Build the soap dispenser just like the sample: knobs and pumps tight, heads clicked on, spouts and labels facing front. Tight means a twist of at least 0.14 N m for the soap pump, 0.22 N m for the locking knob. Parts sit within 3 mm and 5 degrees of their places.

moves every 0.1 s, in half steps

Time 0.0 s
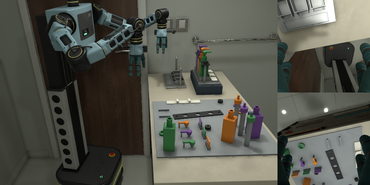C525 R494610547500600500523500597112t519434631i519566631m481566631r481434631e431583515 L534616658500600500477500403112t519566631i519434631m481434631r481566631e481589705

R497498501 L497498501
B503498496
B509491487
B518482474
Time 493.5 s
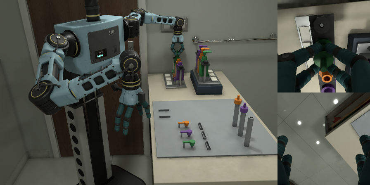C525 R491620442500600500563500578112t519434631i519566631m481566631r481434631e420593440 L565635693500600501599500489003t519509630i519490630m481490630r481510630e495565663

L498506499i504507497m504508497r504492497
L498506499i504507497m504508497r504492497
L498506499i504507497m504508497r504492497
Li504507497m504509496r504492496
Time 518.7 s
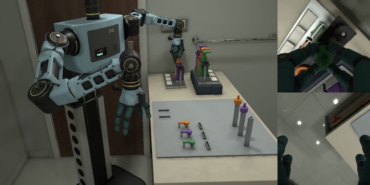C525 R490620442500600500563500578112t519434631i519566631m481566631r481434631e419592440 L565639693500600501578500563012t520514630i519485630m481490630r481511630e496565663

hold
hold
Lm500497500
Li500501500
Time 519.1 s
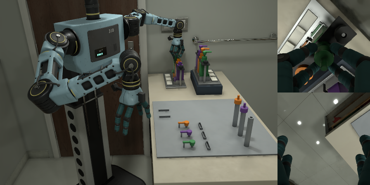C525 R490620442500600500563500578112t519434631i519566631m481566631r481434631e419592440 L564639693500600501578500563018t519517630i519483630m481486630r481515630e496565663

L498498499500490500500i500501500
L498496499500474500500m500501500
L496496499500452500500m500501500
L496496499501432498500
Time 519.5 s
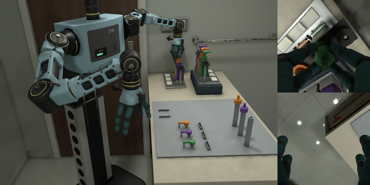C525 R491620442500600500563500578112t519434631i519566631m481566631r481434631e419592440 L564639693500600501565500576018t519517630i519483630m481486630r481515630e496565663

L496496500501416498500
L497498501500406500500
L497498501500396500500
L498500499500384500500
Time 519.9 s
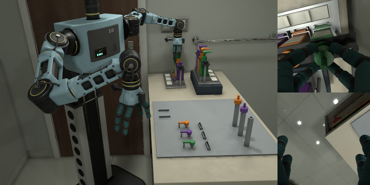C525 R490620442500600500563500578112t519434631i519566631m481566631r481434631e419592440 L565639693499600501515499599018t519517630i519483630m481486630r481515630e497564663

L498498499500374500500
L496498499500370500500
L496498500500368500500
L496498500500368500500
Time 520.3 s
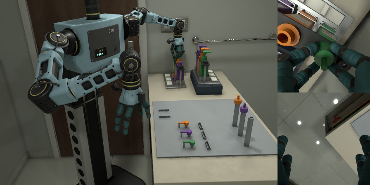C525 R490620442500600500563500578112t519434631i519566631m481566631r481434631e419592440 L565639693499600500443499582018t519517630i519483630m481486630r481515630e497563663

L498498499500368500500
L496498499500368500500
L496498499501368498500
L496498499501368498500r500500499e500496500
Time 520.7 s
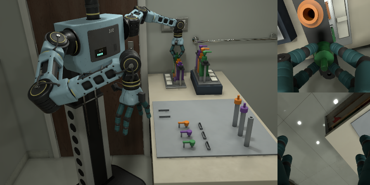C525 R491620442500600500563500578112t519434631i519566631m481566631r481434631e419592440 L565639693499600500402499519018t519517630i519483630m481485630r481515630e498561663

L496498500501368498500e500498500
L496496499500368500500
L496496499500368500500
L496498499500368500500r500500501
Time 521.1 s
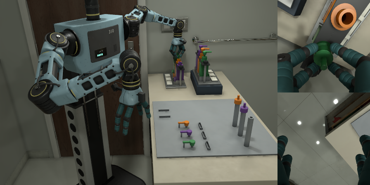C525 R490620442500600500563500578112t519434631i519566631m481566631r481434631e419592440 L565639693499600499417499445018t519517630i519483630m481485630r481515629e498560663

L496498500500370500500
L496498500501370498500m500502500
L496498499501368498500
L496498499501368498500
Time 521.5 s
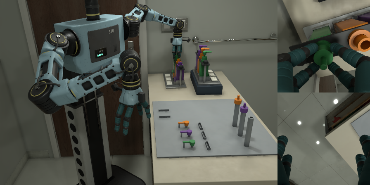C525 R490620442500600500563500578112t519434631i519566631m481566631r481434631e419592440 L564639693500600499478500402018t519517630i519483630m481486630r481515630e499558662

L498498499500368500500
L498498499500368500500m500501499
L498498499500368500500
L498500499500368500500m500500499
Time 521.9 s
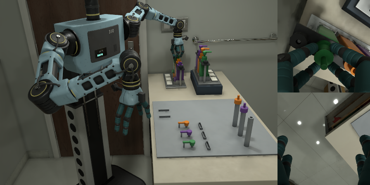C525 R490620442500600500563500578112t519434631i519566631m481566631r481434631e419592440 L564639693500600500553500415018t519517630i519483630m481487630r481515630e500556662

L498498499500368500500m500499500
L496498499500368500500e505490498
L496498499501378498500
L496498500501394498500
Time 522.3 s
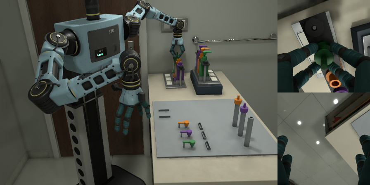C525 R491620442500600500563500578112t519434631i519566631m481566631r481434631e419592440 L564639693501600500594499466018t519517630i519483630m481486630r481515630e501554661

L496498500500424500500
L497498501500458500500t500499500
hold
hold
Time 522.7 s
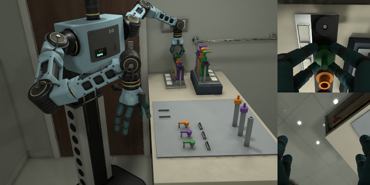C525 R490620442500600500563500578112t519434631i519566631m481566631r481434631e419592440 L564639693501600500600499498018t519517630i519483630m481486630r481515630e502553661

hold
Lt499499501i500500501m500499501r500500501
Lt499497501i500503501m500502501r500497501
Lt499496501
Lt500501500i500504500m500503501r500495500
Li500501500m500504501r500495500
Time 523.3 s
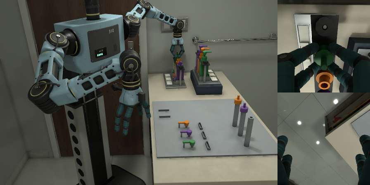C525 R490620442500600500563500578112t519434631i519566631m481566631r481434631e419592440 L564639693501600500600499498014t518515632i519485631m481487631r481513631e502553661

Lm500499500r500497499
Lt500493498i500507498m500505498r500494497
Lt500489497i500512495m500510495r500488494
Lt500491498i500511496m500509496r500490496
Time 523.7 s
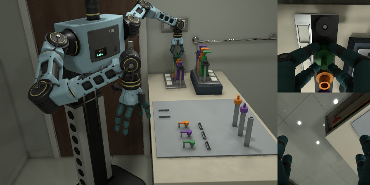C525 R490620442500600500563500578112t519434631i519566631m481566631r481434631e419592440 L564639693501600500600499498013t519515631i519486631m481489631r481511631e502553661

L496498499500506500500t500492497i500513494m500510495r500488495
L496498499500522500500t500492497i500515494m500511495r500488495
L496498499500542500500
L497498501500566500500t499492497i500515494m500511495r500487494
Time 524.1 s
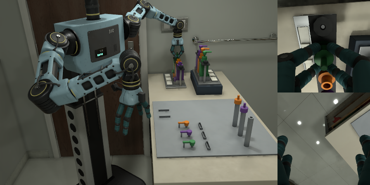C525 R491620442500600500563500578112t519434631i519566631m481566631r481434631e419592440 L564639693500600500600500492009t519512630i519487631m481491630r481509630e502553661

L497498501500584500500t499491497m500511495
L496500499500602500500m500512495r500486494
L496500499500614500500t499490496i500517492m500514494r500485493
L496500499500620500500t499489495i500519491m500515493r500483492
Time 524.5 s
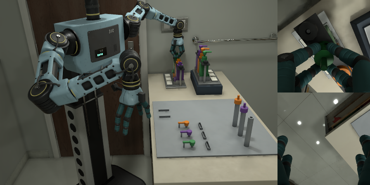C525 R490620442500600500563500578112t519434631i519566631m481566631r481434631e419592440 L564639693500600500583500445008t519512630i519488631m481491630r481509630e501555662

L496500500500622500500
L496500499498622499500
L496500499498624499500r500484492
L498500499498624499500
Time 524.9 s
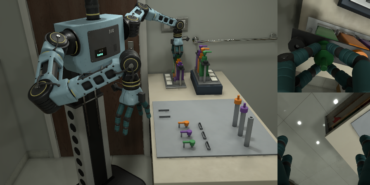C525 R490620442500600500563500578112t519434631i519566631m481566631r481434631e419592440 L564640693500600500518499402007t519511630i519488630m481492630r481508630e500557662

L498500499500624500500
L498500499500622500500
L498500499500622500500
L496498499500622500500
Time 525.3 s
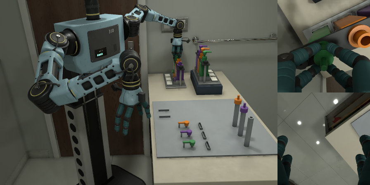C525 R490620442500600500563500578112t519434631i519566631m481566631r481434631e419592440 L565640693500600500449500414007t519511630i519488630m481492630r481508630e499559663

L496498499500624500500
L496500499500624500500
L496500499500624500500
L496500499500622500500
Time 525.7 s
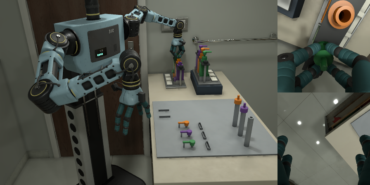C525 R491620442500600500563500578112t519434631i519566631m481566631r481434631e419592440 L565640693500600500408500461006t519510630i519488630m481492629r481508630e498561663

L496498499500614500500
L496498499500484500500
hold
L494496498
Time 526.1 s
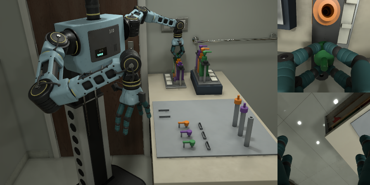C525 R491620442500600500563500578112t519434631i519566631m481566631r481434631e419592440 L565640693500600500401500487003t521508629i519488630m481496628r481505629e498561663

hold
hold
L496496499500504500500
L494496498500510500500
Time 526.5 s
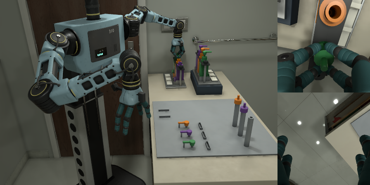C525 R491620442500600500563500578112t519434631i519566631m481566631r481434631e419592440 L565640693500600500402500481004t520509629i519488630m481496628r481504629e498561663

L494496498500514500500
L494496498500514500500
L496496499500516500500
L496496499500516500500
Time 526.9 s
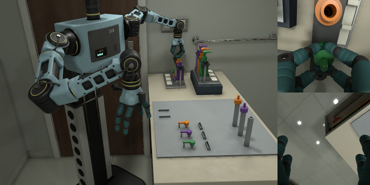C525 R491620442500600500563500578112t519434631i519566631m481566631r481434631e419592440 L565640693500600500401500489004t521508629i519488630m481496628r481505629e498561663

L494496498500518500500
L494496498501518498500
L494496498501514498500
L496498499500500500500
